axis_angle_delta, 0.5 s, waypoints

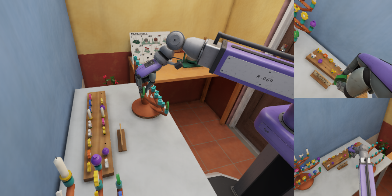R 581 -275 1097, 6 -2 -100, 100 7 5, 0, tips 15 40 121, 16 60 122, 7 32 70, -8 29 64, -17 31 56. Base. Camera 683 267 1468, -17 -78 -60, -98 18 4

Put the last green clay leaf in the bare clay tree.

position: -7.0 -3.9 4.9; rotation: -0.89 -0.37 -0.25 1.9; thumb: 0.2 1.4 -0.6; index: 0.2 -1.5 -0.4; middle: 0.0 0.0 0.0; ring: 0.0 0.0 -0.1; little: 0.1 -0.1 0.1
base: 0.0 0.0 0.0
